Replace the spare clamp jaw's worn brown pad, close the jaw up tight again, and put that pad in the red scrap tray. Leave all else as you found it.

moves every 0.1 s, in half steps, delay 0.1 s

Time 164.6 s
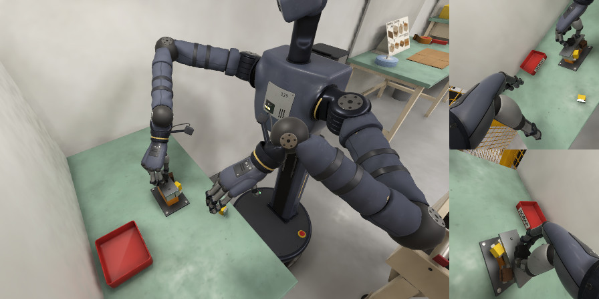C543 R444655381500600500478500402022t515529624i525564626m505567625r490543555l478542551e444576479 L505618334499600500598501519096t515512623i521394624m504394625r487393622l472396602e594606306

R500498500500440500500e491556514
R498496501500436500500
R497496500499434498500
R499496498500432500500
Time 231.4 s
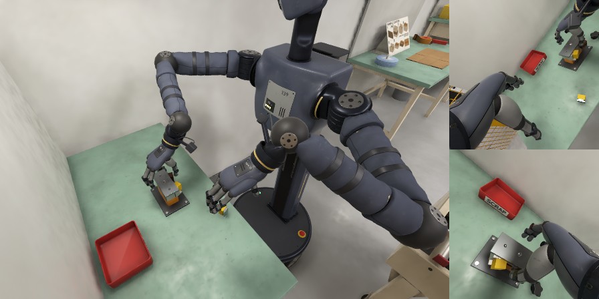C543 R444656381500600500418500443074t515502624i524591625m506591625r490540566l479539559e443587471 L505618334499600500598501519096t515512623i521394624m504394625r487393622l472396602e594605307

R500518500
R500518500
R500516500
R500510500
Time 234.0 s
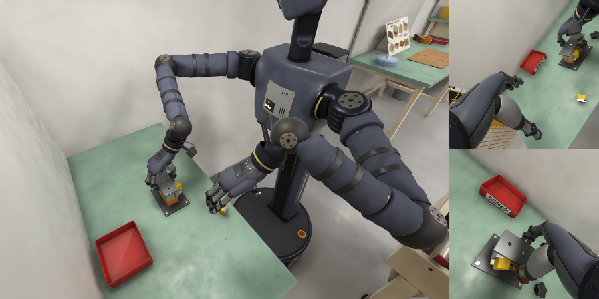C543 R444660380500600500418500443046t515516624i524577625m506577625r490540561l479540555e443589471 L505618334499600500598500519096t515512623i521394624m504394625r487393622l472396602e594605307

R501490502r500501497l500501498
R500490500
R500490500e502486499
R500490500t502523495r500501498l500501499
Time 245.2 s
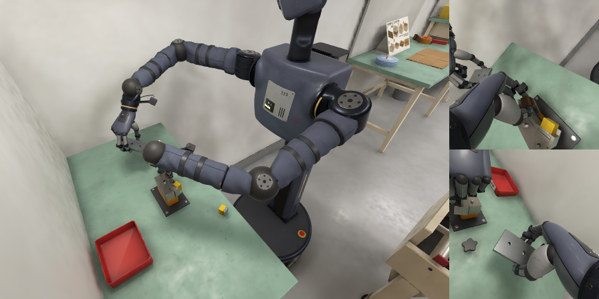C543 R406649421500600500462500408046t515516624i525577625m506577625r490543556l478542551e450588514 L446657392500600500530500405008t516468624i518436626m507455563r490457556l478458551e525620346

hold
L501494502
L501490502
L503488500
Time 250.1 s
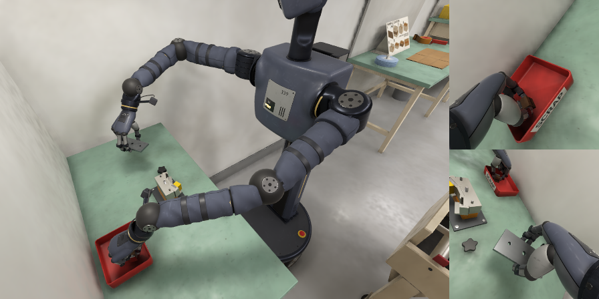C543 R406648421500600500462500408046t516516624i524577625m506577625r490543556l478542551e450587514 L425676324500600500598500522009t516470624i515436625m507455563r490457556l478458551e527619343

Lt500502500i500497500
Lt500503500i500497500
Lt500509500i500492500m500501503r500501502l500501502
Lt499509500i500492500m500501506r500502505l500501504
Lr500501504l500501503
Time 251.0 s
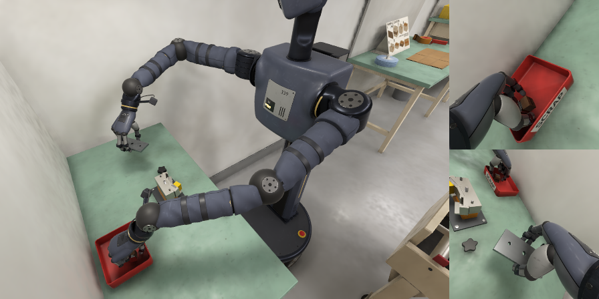C543 R406648421500600500462500408046t516516624i524577625m506577625r490543556l478542551e450587514 L425676324500600500598500522025t516481624i515425625m507457571r490460562l479460557e527619343

Rt500524495 Lr500500502
Ll500500501
Lr500500502
L501486502m500500501
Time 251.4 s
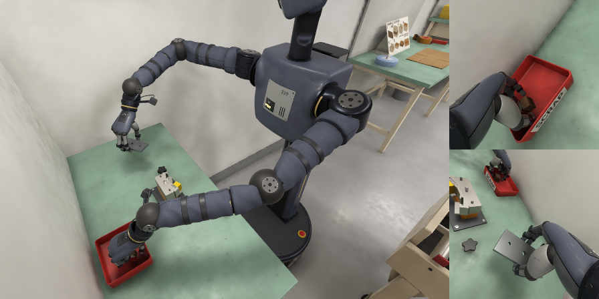C543 R406648421500600500462500408046t515516624i524577625m506577625r490543556l478542551e450587514 L425676324500600500598500522025t516481624i515425625m507457574r490460565l479460559e527619343

L498464501e504484482
L499444498
L502434499
L510436503502494499500
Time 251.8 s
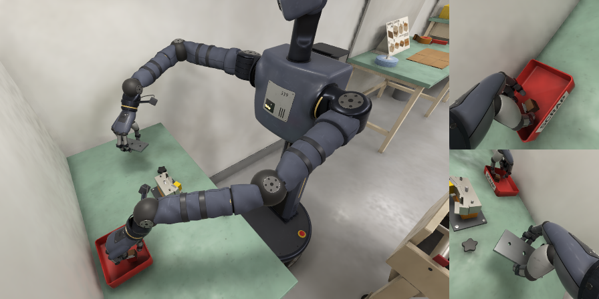C543 R406649421500600500462500408046t515516624i524577625m506577625r490543556l478542551e450588514 L425670324500600499598500522025t516481624i515425625m507457574r490460566l479461560e528617340

L524452509502484499500
L547466517500476500500
L569476526500474500500
L578480532500474500500
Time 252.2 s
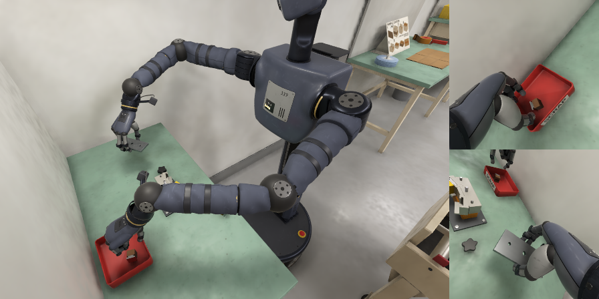C543 R406648421500600500462500408046t515516624i524577625m506577625r490543556l478542551e450588514 L430659326500600500595500532025t516481624i515425625m507457574r490460566l479461560e534615332

R503498500 L578488539502476499500
L575494542502476499500e544512473
L572500544502478499500
L571502542500478497500
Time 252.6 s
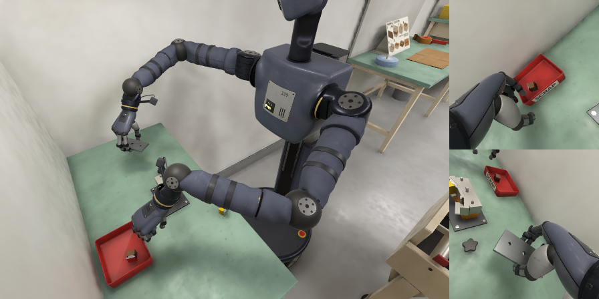C543 R406648421500600500462500408046t515516624i524577625m506577625r490543556l478542551e450588514 L446656334499600500587501549025t516481624i515425625m507457574r490460566l479461560e546619324

L574504540500478497500
L575504542500480497500
L576504546502480499500e524512492
L576504546502478499500
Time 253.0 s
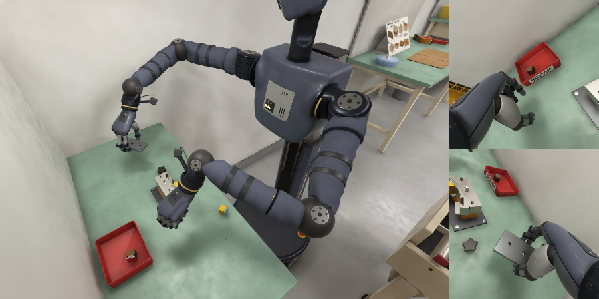C543 R406648421500600500462500408046t515516624i524577625m506577625r490543556l478542551e450588514 L462656342499600499578501562025t516481624i515425625m507457574r490460566l479461560e553622321

L576506546500478497500
L573510543500480497500
L570512541500480497500
L564514540500480497500e501520509
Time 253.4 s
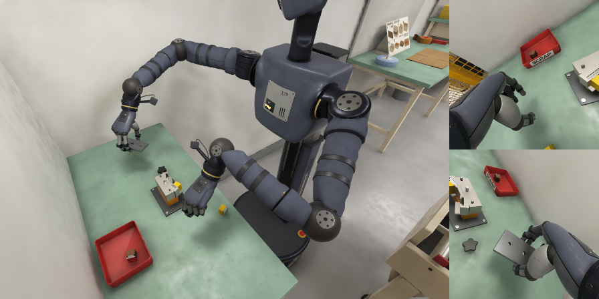C543 R406648421500600500462500408046t515516624i524577625m506577625r490543556l478542551e450588514 L478657352499600500567501574025t516481624i515425625m507457574r490460566l479461560e557626320

L558516539500478497500
L552522537500482497500e495502504
L545532531500490497500e498486494
L535538521499494498500e504488492
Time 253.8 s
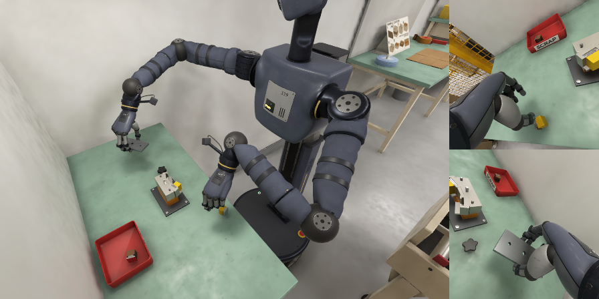C543 R406648421500600500462500408046t515516624i524577625m506577625r490543556l478542551e450588514 L489660359499600500557501582025t516481624i515425625m507457574r490460566l479461560e557629322

L526540516
L514530509502500499500
L506516505
hold
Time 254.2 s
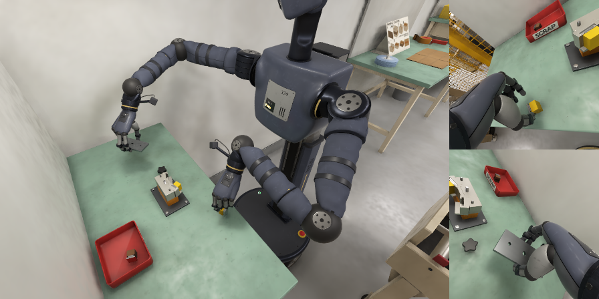C543 R406648421500600500462500408046t515516624i524577625m506577625r490543556l478542551e450587514 L496668363500600500554501584025t516481624i515425625m507457574r490460566l479461560e559629321

hold
hold
L498508501t499498500i500501500
L497516502t500490499i501509499m500500498r500499498l500500499
L500520503t500498500i500502500m499500500r500499500l501500500
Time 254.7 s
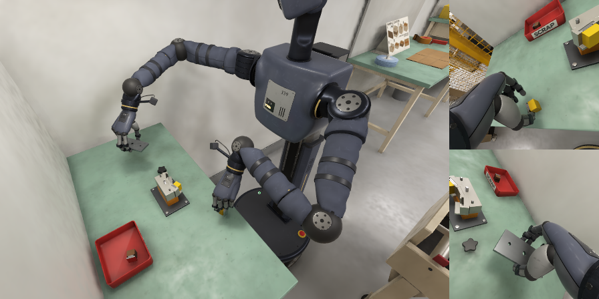C543 R406648421500600500462500408046t515516624i524577625m506577625r490543556l478542551e450587514 L496669364500600500554500584025t516481624i515425625m507457574r490460566l479461560e559630322

L501520502t501489498i501510498m500500498r500499498l500500498
L502520499t500503501i500497501m500500501r500500501l500500501
L500520500i499497501
L501520502i499495501l500500501e500502500
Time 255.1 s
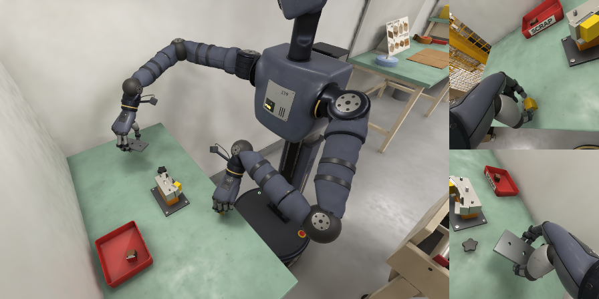C543 R406648421500600500462500408046t515516624i524577625m506577625r490543556l478542551e450587514 L496674364500600500554500584013t516473623i516433624m506457573r490459565l479461559e560632322

L501518502
L500510500
hold
hold
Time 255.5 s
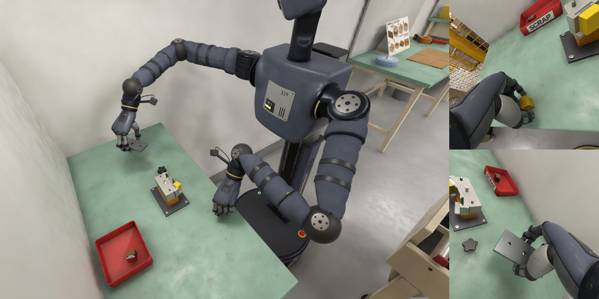C543 R406648421500600500462500408046t515516624i524577625m506577625r490543556l478542551e450588514 L496678364500600500554500584021t515478625i515428625m506457574r490460566l479461560e560633322

hold
Rt502524495 Lt500494500i500504500
hold
Lt500494500i500504500
Lt500495500i500504500
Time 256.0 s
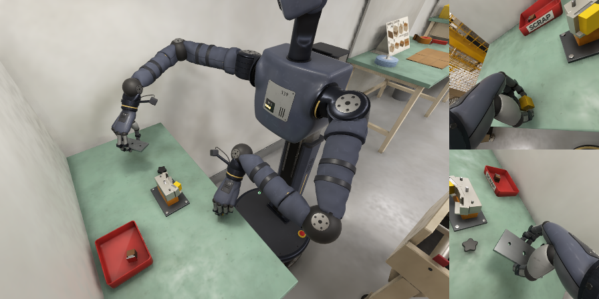C543 R406648421500600500462500408046t515516624i524577625m506577625r490543556l478542551e450588514 L496678364500600500554500584015t515474625i515431625m506457574r490460566l479461560e560633322

Lt500495500i500504500
Li500505500
Lt499500500i500501500
Lt500490497i501510497m500500499r500500499l500500499
Lt502479493i503520493m500500497r500500497l501500497
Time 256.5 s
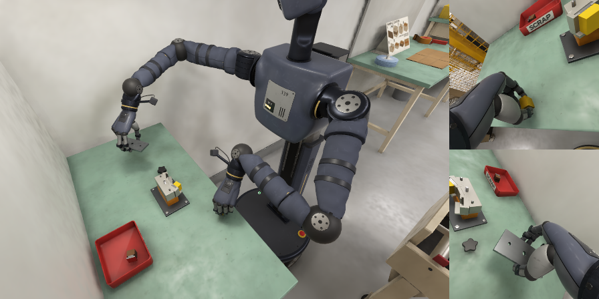C543 R406648421500600500462500408046t515516624i524577625m506577625r490543556l478542551e450588514 L496677364500600500554500584010t515470625i515433626m506457574r490460566l479461560e560633322

Lt503472488i504527489
Lt503473489m500500497r500500497
Lt503473489i505527489m500500497r500500497l501500498
Lm500500497l500500498
